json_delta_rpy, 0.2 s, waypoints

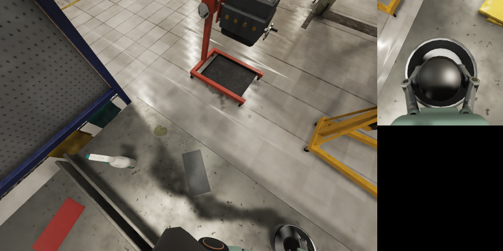R 288 -543 965, 22 -45 -87, -89 -45 0, 76. Base. Head 37 69. Camera 245 34 1682, 29 22 -93, 60 -80 0

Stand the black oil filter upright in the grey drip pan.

{"arm": {"position": {"x": 0.5, "y": 0.3, "z": -32.2}, "rotation": {"roll": 0.0, "pitch": -0.2, "yaw": 0.6}, "grip": 1.00}, "base": {"forward": -0.4, "left": 0.1, "turn_left": 0.0}}
